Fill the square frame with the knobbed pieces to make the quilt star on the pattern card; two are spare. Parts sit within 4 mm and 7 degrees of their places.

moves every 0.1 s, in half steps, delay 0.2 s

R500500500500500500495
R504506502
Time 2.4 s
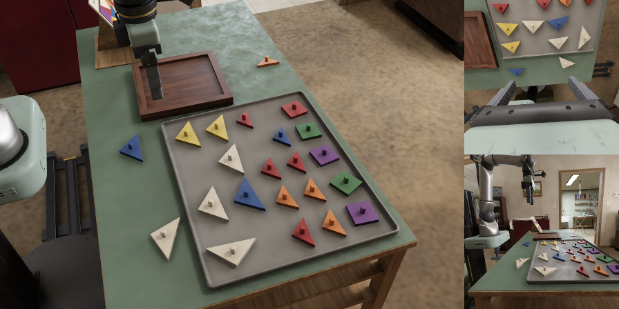C545 R459627422499600500530500405110e372548433

R509514506500500500490
R518524509
R524532510500500500491
R529540514
R534548518500500500490
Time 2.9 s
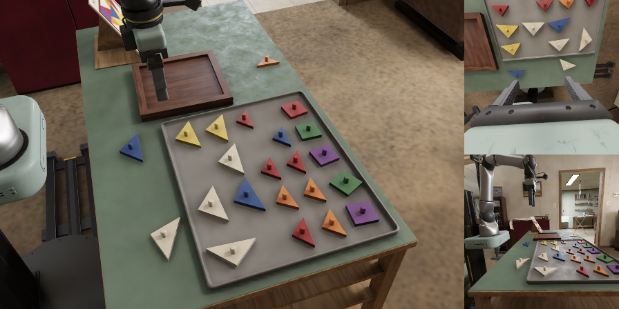C545 R462630423499600500530500405085e374548433

R541556521
R544564523500500500490
R547570526
R551574529499500498491
R553576529
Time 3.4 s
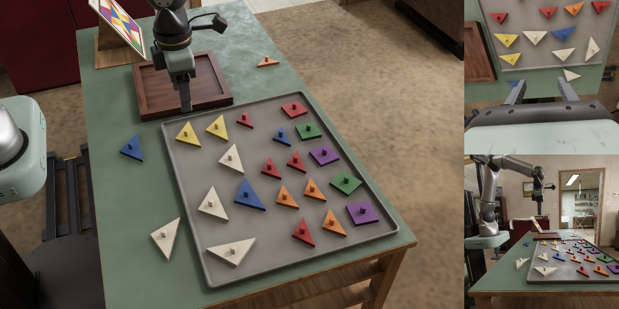C545 R473646429498600500530501405066e388553433

R552574528502500499490
R548574525
R542572523499500498490
R533570521499500498500
R524566515502500499491
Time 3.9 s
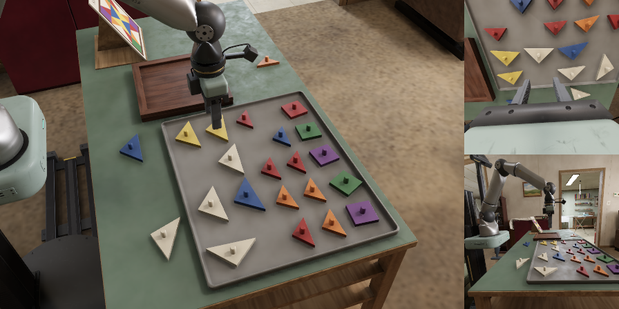C545 R487667436498600500530501405037e406562434

R520560508
R514556507
R511552505
R504548502
R501542502
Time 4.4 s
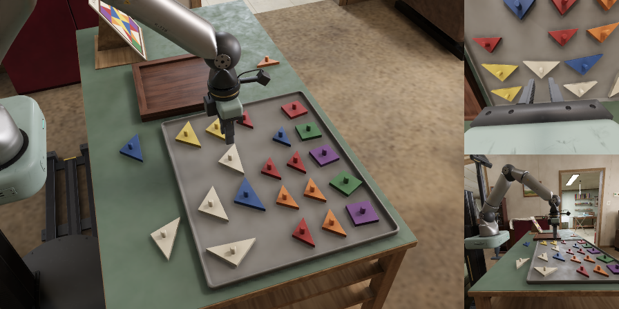C545 R492684440498600500530501405028e418572435

R500534500
R500528500
R500520500
R500512500
hold
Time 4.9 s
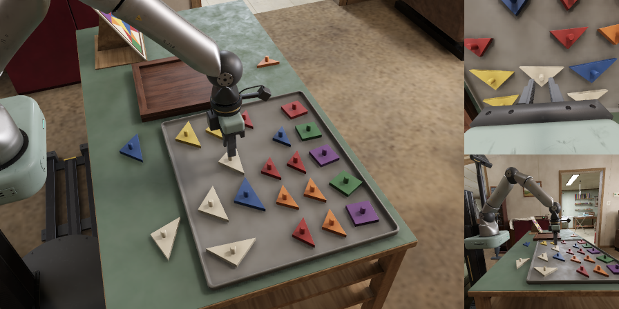C545 R493694440499600500530501405028e423577436

hold
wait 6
R500510500
R500518500
R501522502
R501520502497500499500
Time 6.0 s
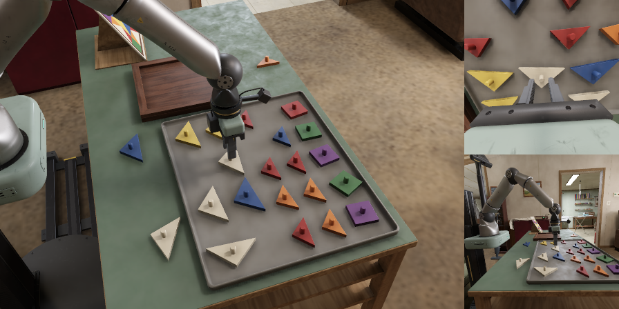C545 R493695440499600500530501405028e424578436

R501516502
R501512502
R500506500
hold
hold
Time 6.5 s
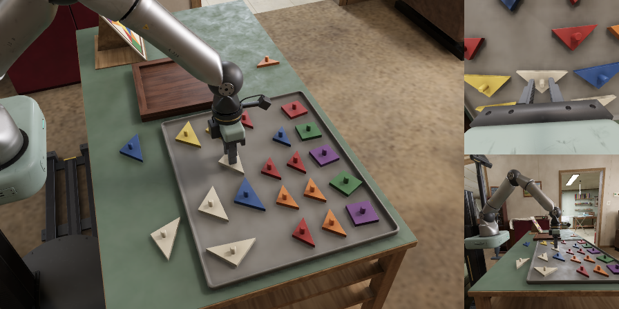C545 R493700440499600499530500405028e427581437

R500500500500500500472
hold
hold
hold
hold
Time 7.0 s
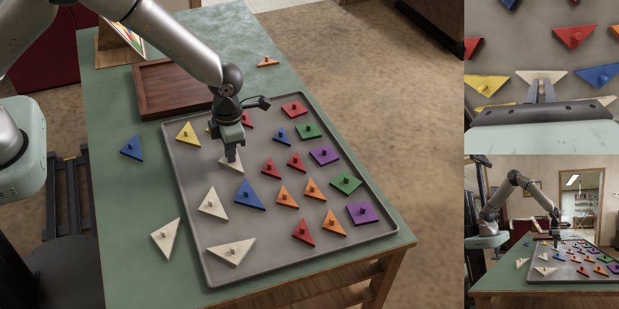C545 R493701440499600499530500405011e427581437

hold
R500488500
R500476500
R498466501
R499460506
R496456519
R493458533
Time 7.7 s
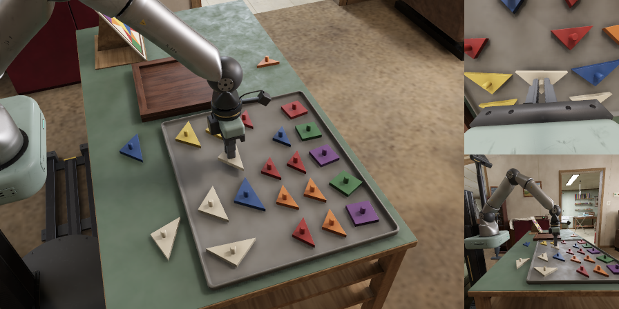C545 R493696440499600499530500405011e425578436

R488464554
R485472571
R483482582500498500500
R482490587
R482496592500498500500
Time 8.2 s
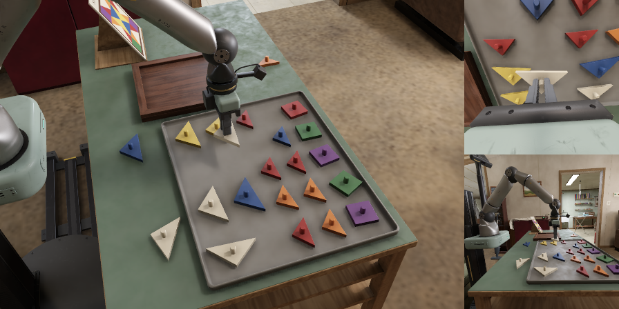C545 R491686452499600499530499405011e419573442

R482498594
R482500594501498502500
R482500594
R483500593500498500500
R483500593
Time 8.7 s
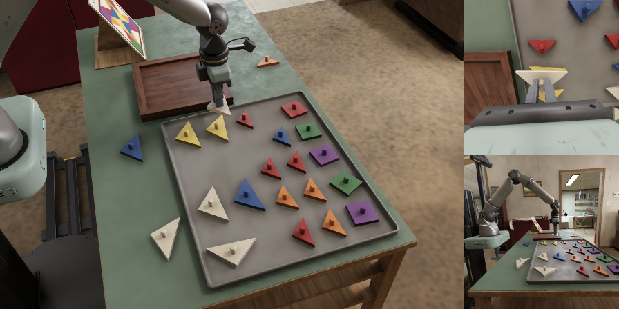C545 R486684477499600499532500405011e417573454

R481502590502498499500
R482500587
R484500581500498500500
R485500575
R486502569500498500500
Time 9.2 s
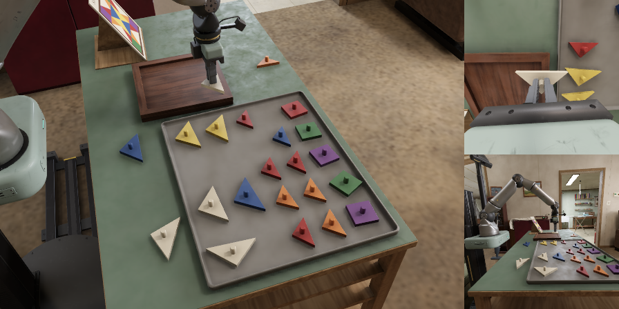C545 R481684502499600499533500406011e415575465

R486504562
R487510557
R489512548
R491518540
R494524531
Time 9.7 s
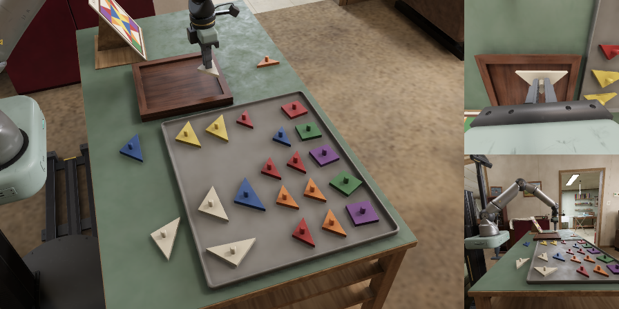C545 R477685521499600499534499406011e415580475

R496528515
R499526503
R500522500
R501518502
hold
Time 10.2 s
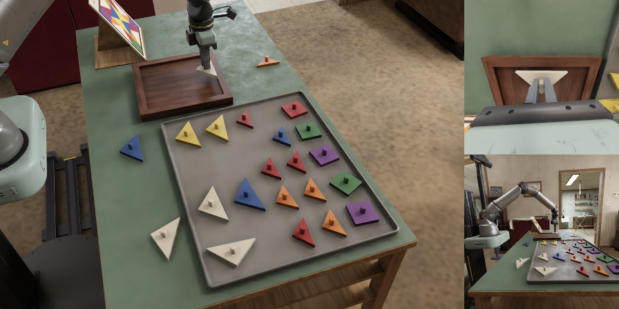C545 R476692527499600499534499406011e416585480

hold
hold
hold
R499502498
R499504498
R500506500
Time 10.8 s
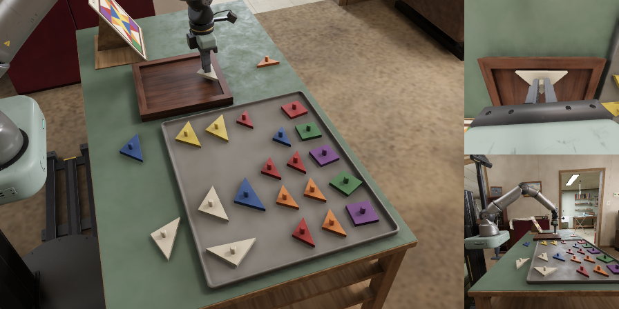C545 R476694527499600499534500406011e417586480

R501506502
R501506502
R502506499
hold
R502504499
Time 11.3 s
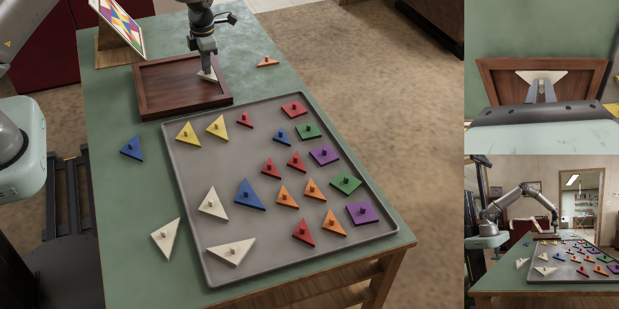C545 R476696527499600499534500406011e417587481

R502504499
R502504499
R500502500
hold
hold
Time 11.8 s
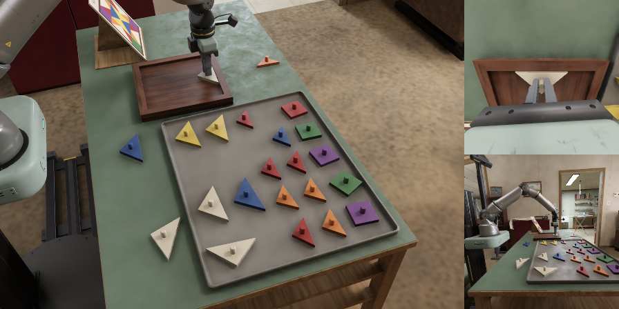C545 R476697527499600499534500406011e418587481

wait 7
R502502499500498500500
hold
hold
R500500500
hold
hold
R500500500500500500517
hold
hold
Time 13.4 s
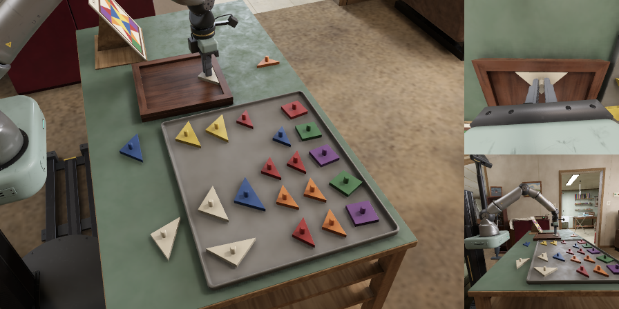C545 R476697527499600499535500406011e418588481

hold
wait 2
R500490500
R499476498
R501462497
R507456496
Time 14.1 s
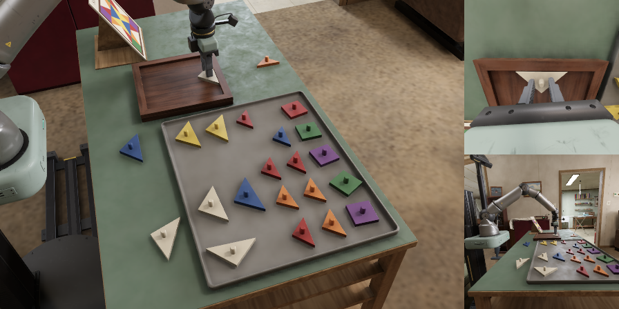C545 R476696527499600499535500406028e418587481

R517452486
R527456475
R535468467
R542480462
R540492463
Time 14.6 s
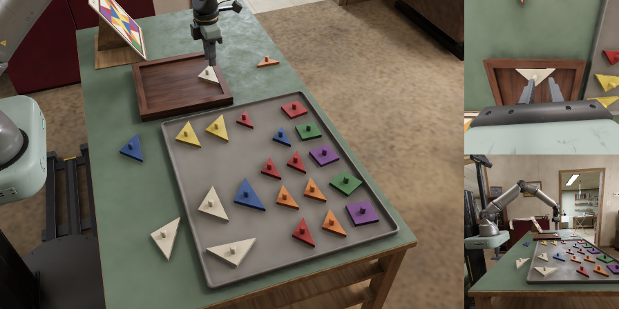C545 R481684523499600499535500406028e416583477

R534496468
R527498475
R523498480
R512500489
hold
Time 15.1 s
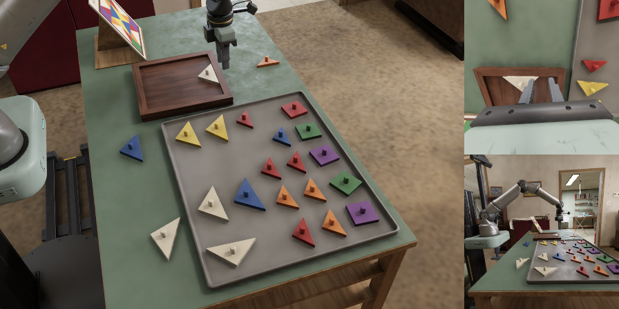C545 R490682514499600499535500406028e420584472

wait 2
B500499500
B500492500
B500480500
B500465500
B500453500
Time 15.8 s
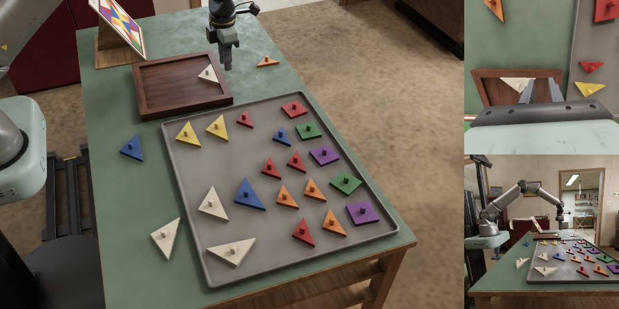C545 R491682512499600499535499406028e421585470

B500445499
B500442499
B500442500
B500446500
B500453500
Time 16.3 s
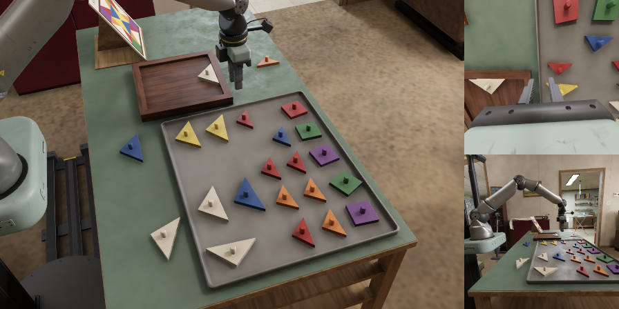C545 R499682487499600499535499406028e429585446

B500465500
B500479500
B500492499
hold
hold
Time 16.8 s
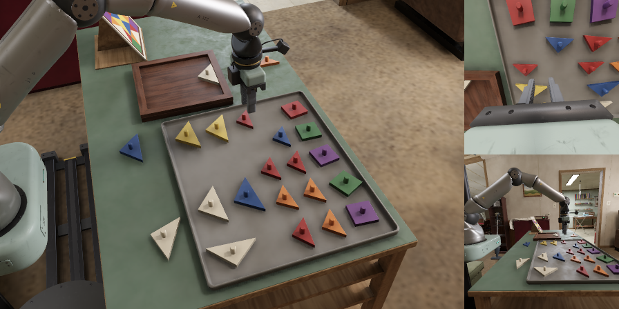C545 R506682465499600499535500406028e435585424

hold
hold
R502500499
R512502499
R523502499
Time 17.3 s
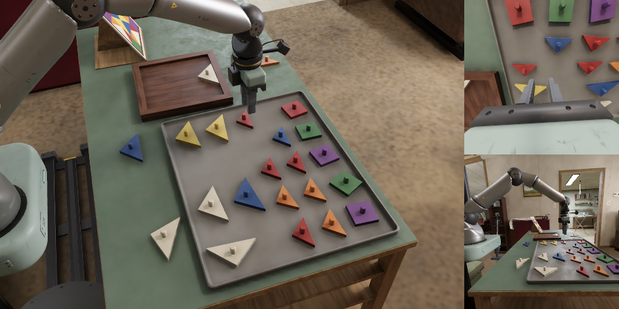C545 R506682465499600499535500406028e435585424

R535504498
R545506499
R558508500503498493500
R566508501505498489500
R572508500505496487500
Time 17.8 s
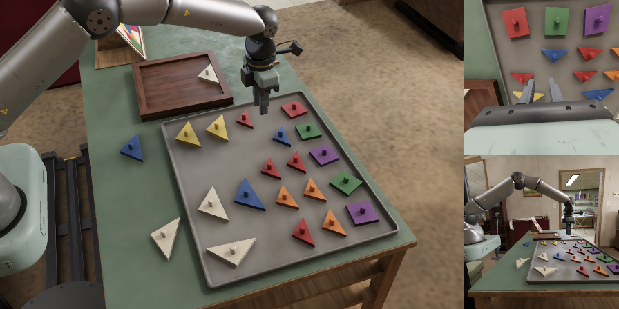C545 R515683465499600499535500406028e440591424

R579512500506496484500
R575514497506496484500
R570518496507496486500
R559524499507496486500
R548528499505498487500
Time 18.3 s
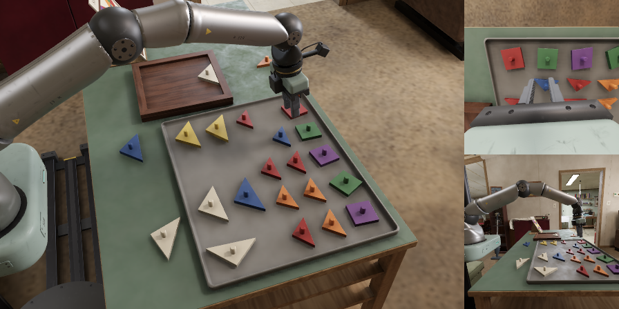C545 R535686464512599505538500408028e448604424

R533534502
R522540500502500496500
R512540499
R504530499
R500524500
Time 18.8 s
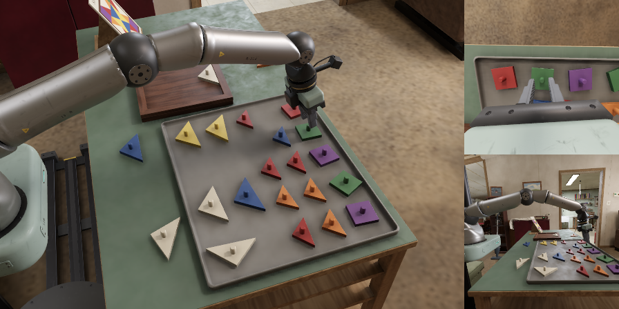C545 R545695464519598509540500408028e453616423

R499518498
R500510500
hold
hold
R500500500500500500472
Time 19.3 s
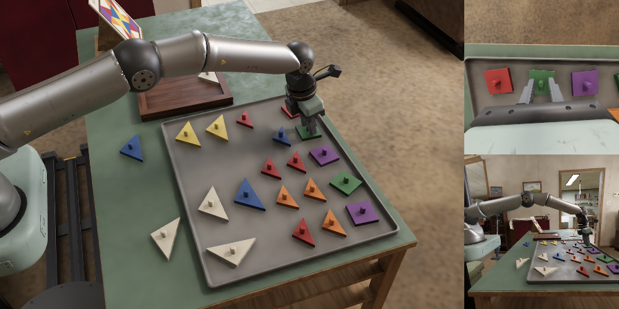C545 R545700464520598509540500408028e453619423

hold
hold
hold
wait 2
R499488498
R499476498
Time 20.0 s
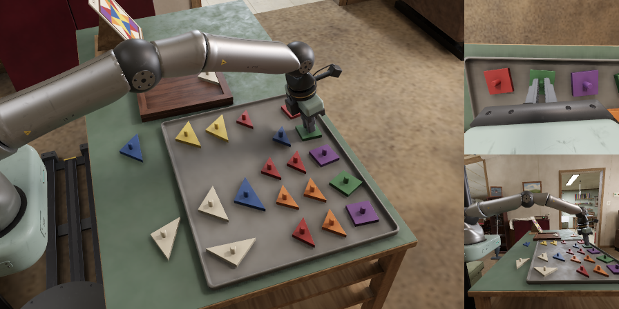C545 R545700464520598509540500408011e453619423

R499464498
R497460502
R483456511
R467458522
R451466531
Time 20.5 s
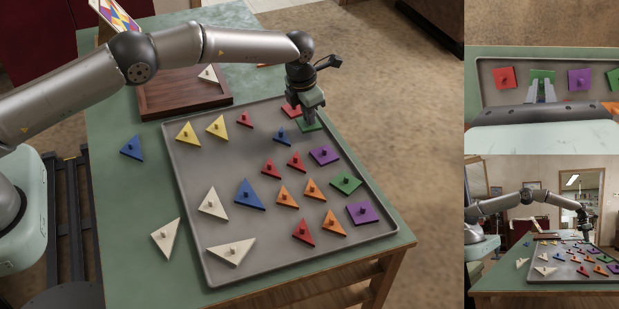C545 R544692464520598509539500408011e452615423

R438476537
R429484545
R427490549
R424496551
R424498551
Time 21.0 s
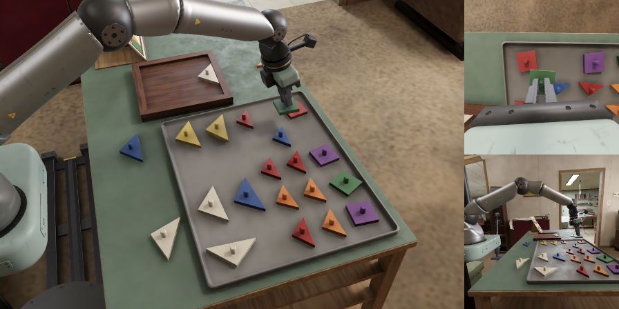C545 R529685475520598509540500408011e444598426

R420498554
R420496554
R424494551
R430496550500498500500
R432498546
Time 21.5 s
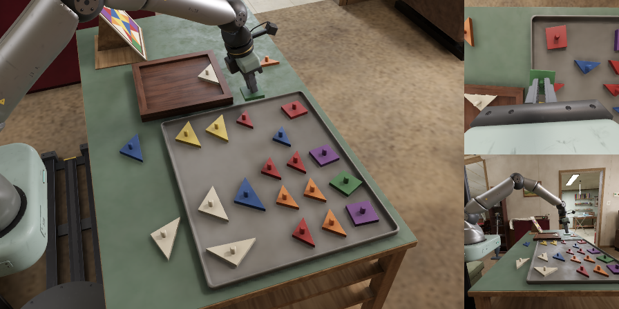C545 R507684489520598509540500408011e432587434

R433496543
R439500539
R445504537
R454510531
R460514527
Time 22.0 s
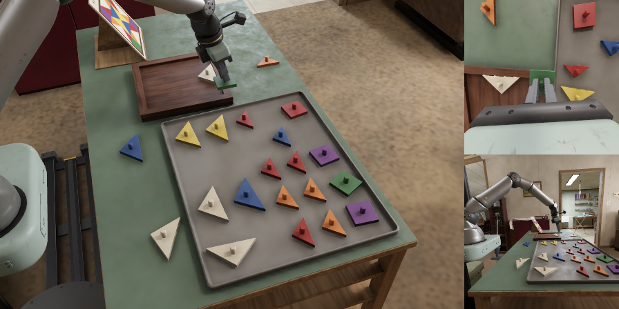C545 R489683501520598509540500408011e421582440

R468520521
R475526517
R487528509
R495526503
R500520500
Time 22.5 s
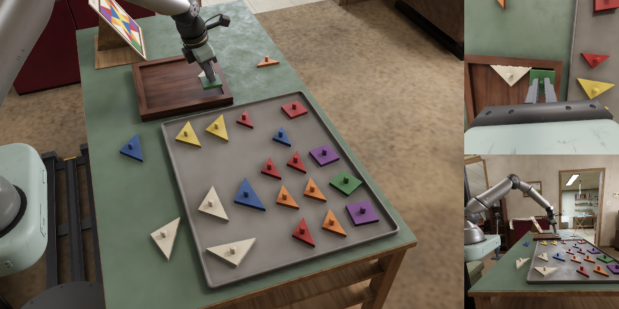C545 R480689507520598509540500408011e417583445

R500516500
hold
R500502500
hold
hold
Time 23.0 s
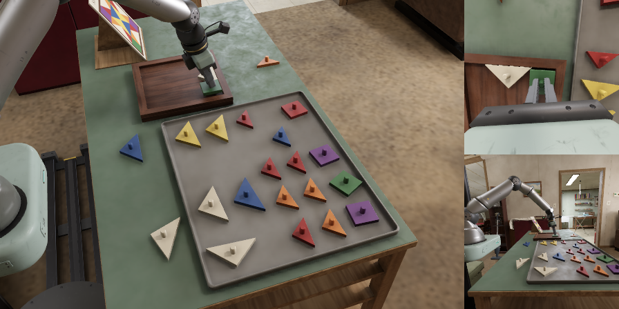C545 R480693507520598509540500408011e418585446

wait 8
R498502501
R498506501
R500506500
R500506500
R500506500
R500506500
R502504499
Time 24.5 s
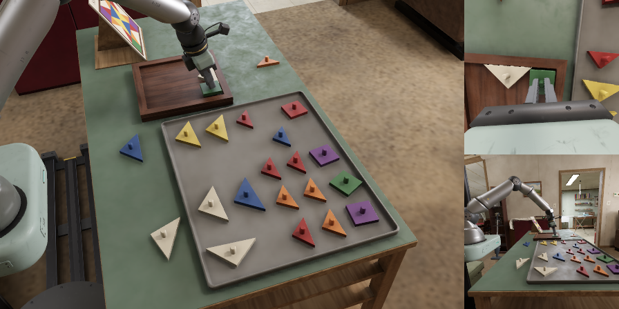C545 R480694508520598509540500408011e418586447

R502504499
R502506499
R503506501
R503504501
R502502499
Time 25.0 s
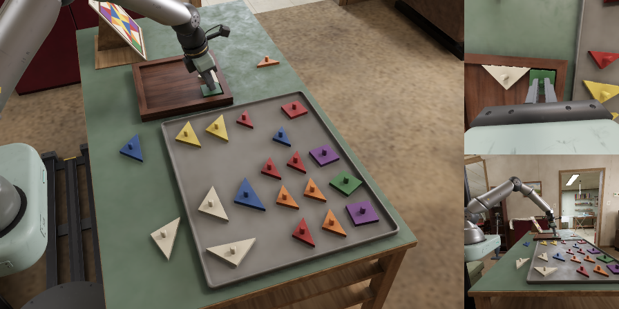C545 R480696507520598509540500408011e418586447

R502502499
hold
hold
hold
hold
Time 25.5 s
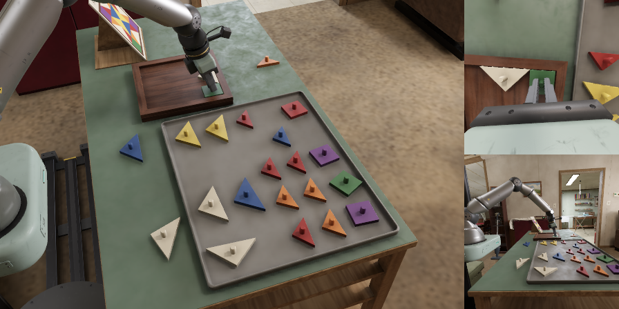C545 R481696507520598509540500408011e419587447

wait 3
R499500498
hold
hold
R500502500
hold
hold
R500500500500502500500
R503500501
hold
hold
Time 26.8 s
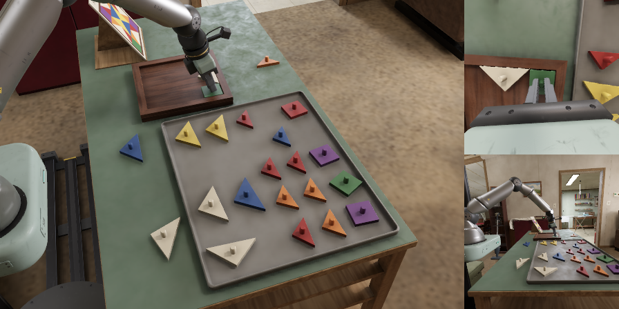C545 R481697507520598509540500408011e419587447

R500502500
hold
hold
R500502500498500501517
hold
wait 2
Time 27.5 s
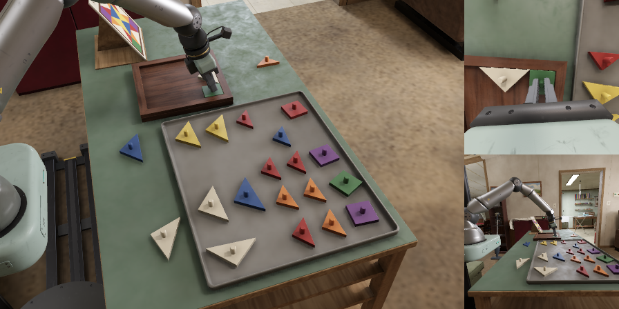C545 R481697507519598509539500408011e419587447

hold
hold
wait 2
R500486500
R502472499
R506464494
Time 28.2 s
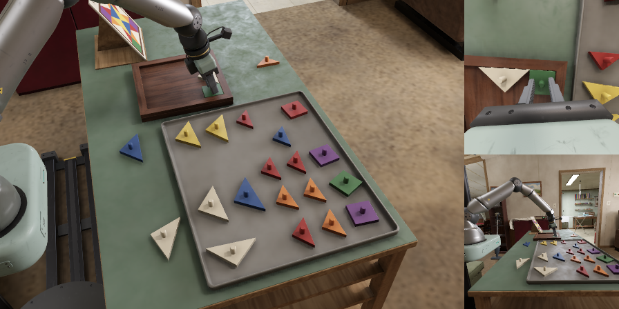C545 R481697507519598508539500408028e419587448

R513462487
R525464476
R537470465
R550480452500498500500
R559488444500496500500
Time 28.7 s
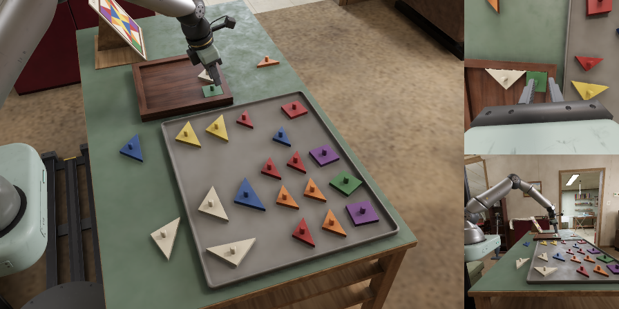C545 R485687503519598508540500408028e419583443

R567498438500494500500
R572502435500494500500
R575502433500494500500
R573502434
R573502434502496499500
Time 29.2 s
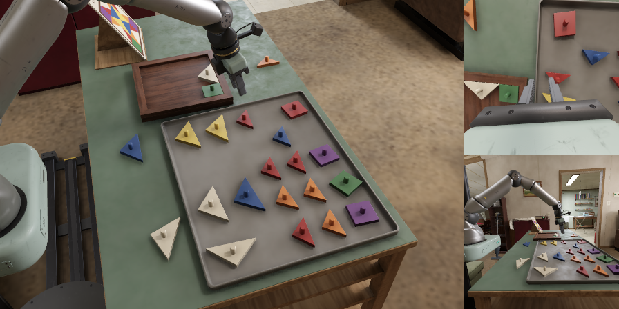C545 R502685487519598509544500410028e427583434

R573502434500494500500
R572502432500494500500
R570504431500494500500
R571502430499494498500
R570504436500496500500
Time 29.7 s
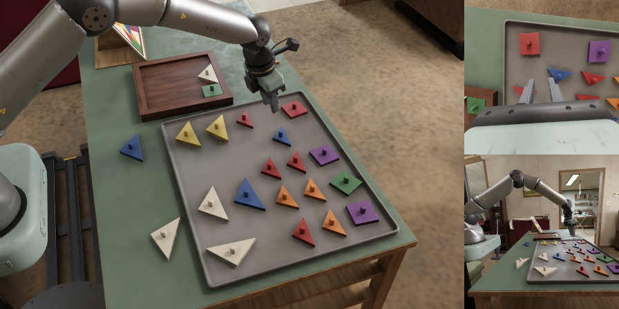C545 R522686468518598510548500412028e439589423

R566504441502496499500
R562504441502496499500
R556508448500496500500
R554516454499496498500
R546522462
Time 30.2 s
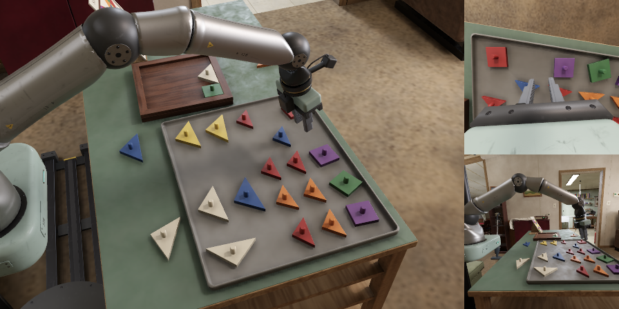C545 R541686451518598512552501415028e449599413

R536524468500498500500
R526532478
R517536486
R508532494
R503528498
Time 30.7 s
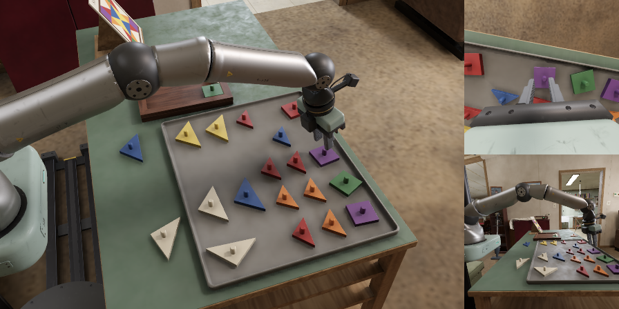C545 R551694442517598512554500416028e456612409

R503522501
R501516502
R500510500
hold
R500500500
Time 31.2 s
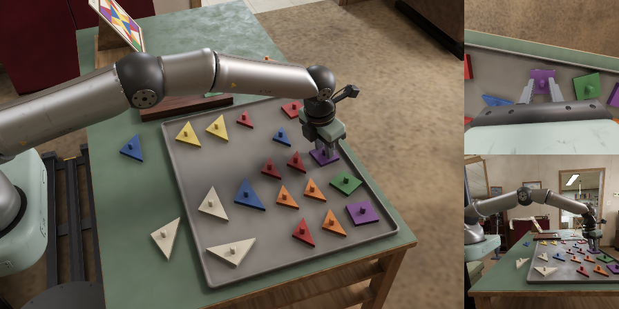C545 R552700442518598512554500416028e457618409

R500498500500500500472
hold
R500500500
hold
hold
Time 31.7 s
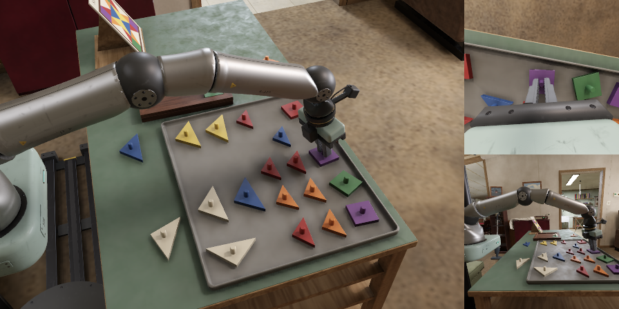C545 R552700442518598512554500416011e457617409

hold
R500488500
R499474498
R498460501
R494454506
R486454522
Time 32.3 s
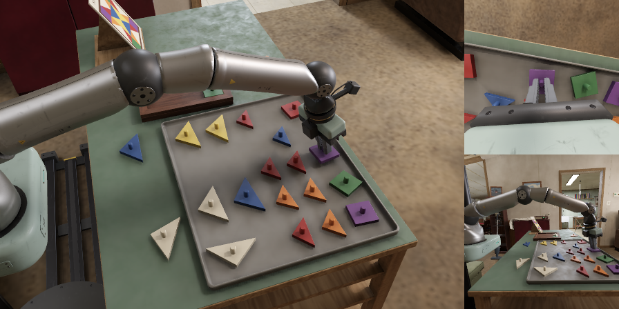C545 R551696441518598512554500416011e457616409

R471460536
R459472554500502500500
R448480566
R441488573500504500500
R439492577
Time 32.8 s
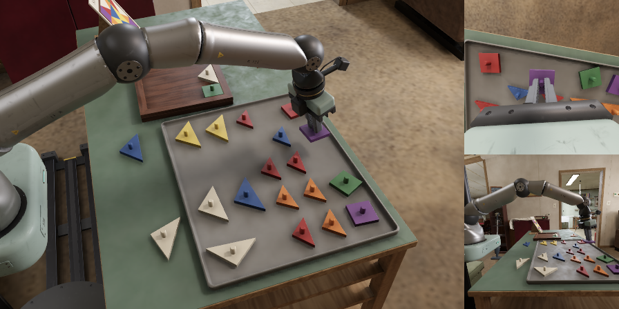C545 R544686451518598512553500415011e453605412

R439496577500504500500
R439500575500506500500
R437498574
R436496577498504501500
R437496578498506501500
